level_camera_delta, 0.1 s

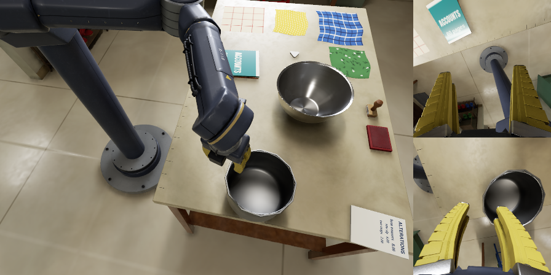R 29 556 263, 7 98 17, 87 2 -48, 55. L -117 389 743, 0 100 0, -39 0 -92, 110. Camera 758, -4 86 51, 100 5 0

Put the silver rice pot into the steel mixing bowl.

R503515501500492498496
